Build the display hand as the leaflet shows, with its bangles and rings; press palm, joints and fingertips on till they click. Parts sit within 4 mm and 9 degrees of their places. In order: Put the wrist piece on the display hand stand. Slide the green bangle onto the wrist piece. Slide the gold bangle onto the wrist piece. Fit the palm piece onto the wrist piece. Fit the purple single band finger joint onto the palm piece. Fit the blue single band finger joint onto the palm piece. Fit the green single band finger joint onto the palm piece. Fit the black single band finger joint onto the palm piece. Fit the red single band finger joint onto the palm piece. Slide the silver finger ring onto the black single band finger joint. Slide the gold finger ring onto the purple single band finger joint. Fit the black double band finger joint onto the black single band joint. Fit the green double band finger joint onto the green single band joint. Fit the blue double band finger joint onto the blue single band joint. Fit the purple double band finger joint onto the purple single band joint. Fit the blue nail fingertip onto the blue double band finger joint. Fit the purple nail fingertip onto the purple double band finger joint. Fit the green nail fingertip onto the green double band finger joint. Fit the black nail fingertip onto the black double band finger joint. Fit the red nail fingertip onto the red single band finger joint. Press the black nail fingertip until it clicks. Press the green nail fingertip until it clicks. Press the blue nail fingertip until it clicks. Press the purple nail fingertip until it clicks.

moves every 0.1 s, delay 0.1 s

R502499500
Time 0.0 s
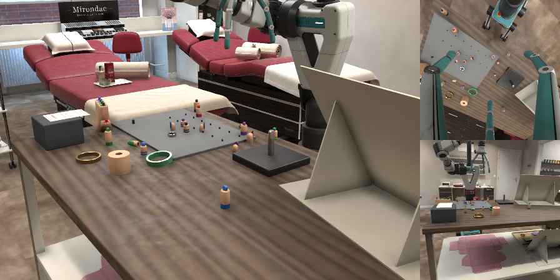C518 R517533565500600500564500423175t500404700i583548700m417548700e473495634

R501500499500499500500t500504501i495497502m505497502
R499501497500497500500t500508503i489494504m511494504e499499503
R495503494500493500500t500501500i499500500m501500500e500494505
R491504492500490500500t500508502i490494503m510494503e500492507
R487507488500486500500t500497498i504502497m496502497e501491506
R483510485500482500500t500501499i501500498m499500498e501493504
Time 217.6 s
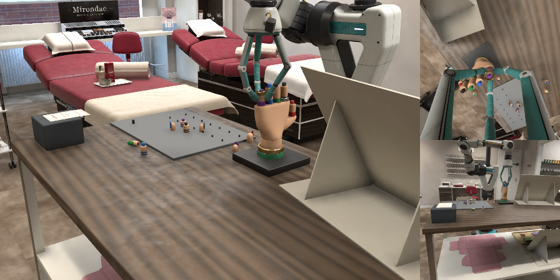C518 R528559509500600500409499541014t500484698i511507698m490506698e493478590

R503504500t500500499i500501500m501500500
R503505500m500500499
R502504500i499499500m500499500
Rt500499501i500499500m500499500
Rt500496501i503500500m497501500
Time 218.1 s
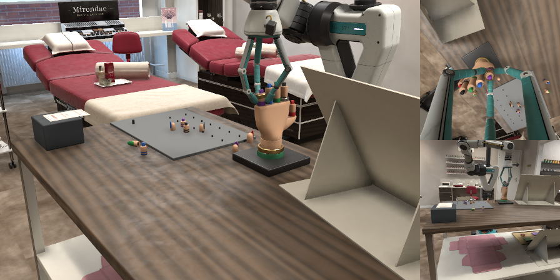C518 R528561509500600501409499541017t500483697i512508699m489508698e492479589

R502500500t500491501i509504500m490505500
Rt500492501i511505500m489505500
Rt500497501i507504501m493503501
Rt500500501i502501501m498501501
hold
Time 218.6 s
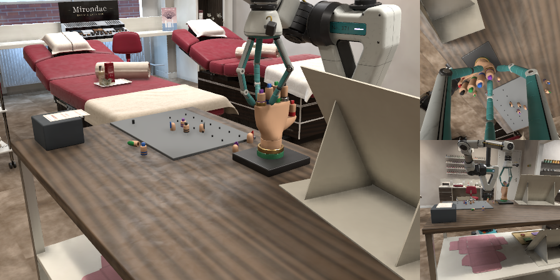C518 R528561509500600501409499541038t500475699i522513700m478513699e492479589

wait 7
R501495500
R502491500
R502483500
R502476500
R501470500500499500500e506489505
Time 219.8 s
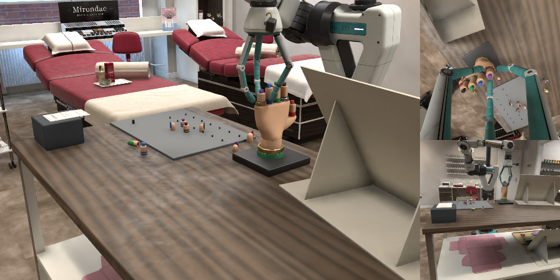C518 R528557509500600500409499541037t500475699i522513700m478513699e493477590

R500467502500498500500
R493468510500496500500
R485473521500495500500i499499500m501500500
R477490532500494500500
R472508540501493500500e482512543
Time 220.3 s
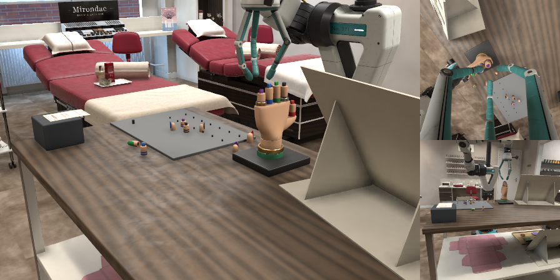C518 R525544513500600500407500536037t500475699i521512700m479513699e492474599

R470520544501493500500t500505499i494497499m505497499
R469523544501493500500t500502500i499500500m501499500
R470523544500493500500t500503499i496498499m504497499
R469524544500493500500t500499500i501500500m500500501e487523550
R468523544500494500500t500499501i501501501m499500501
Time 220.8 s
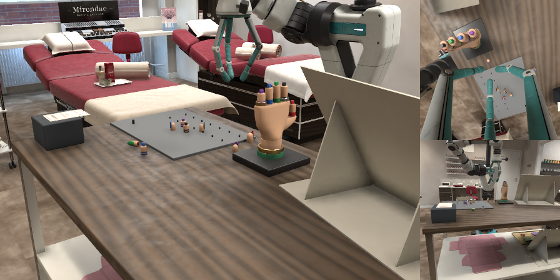C518 R510553533500600500403500526029t500479699i517510699m482510699e484483620

R468523544501494500500t500498501i501501501m499501501
R469523544501493500500t500501500
R469523543501493501500t500501500
R470522542501493501500e502525547
R471522540500494501500
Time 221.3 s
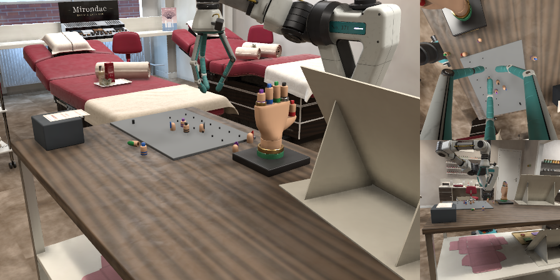C518 R495564552500600500401500516031t500478699i519511700m481511700e482495642

R473522536500494500500
R475522533501494500500
R480524527501495500500
R485527520501496501500e505515522
R491529514500497501500
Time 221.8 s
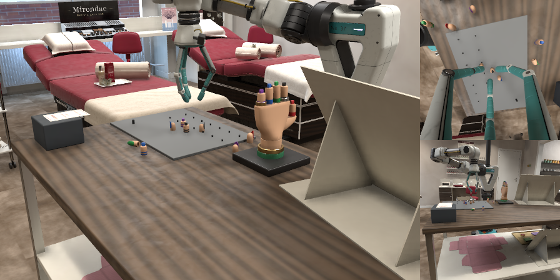C518 R483575567501600500400501507031t500478700i519511700m481511700e484504656

R494528509
R497527505
R499526503
R500524501
R501521501
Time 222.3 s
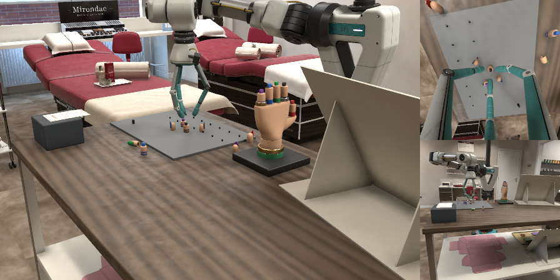C518 R480588571500600500400500505031t500478700i519511700m481511700e484509659

R501517500500500500500
R501513500
R500509499
R501506500
hold
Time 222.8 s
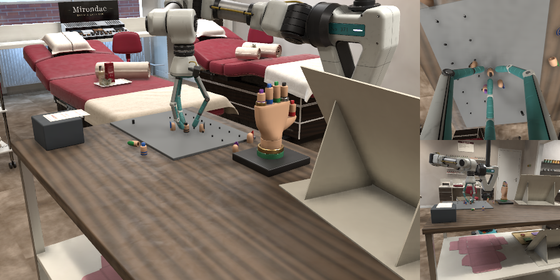C518 R479595571500600500400500505031t500478700i519511700m481511700e483511658

hold
hold
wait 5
R500499500t500502500i499499500m501499500
Rt500504499i495497498m505497498
R500499500t500502500i498498500m502498500
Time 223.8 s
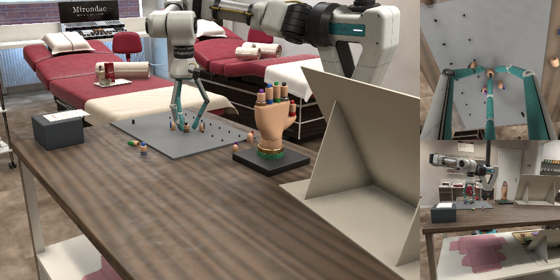C518 R479596571500600500400500505027t500480699i517510699m483510699e483511659

Rt500502499i497498499m503498499
Rt500507498i491495497m509495497
Rt500501500i499499500m501499500
Rt500505499i494497498m506497498
Rt500508497i490494496m510494496
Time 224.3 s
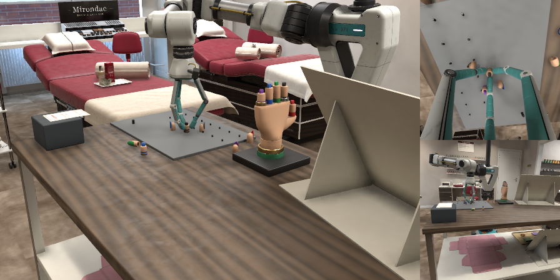C518 R479596571500600500400500505016t500484698i512507698m488507698e483511659

Rt500513496i484491494m516491494
hold
hold
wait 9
R501495500
R501490500
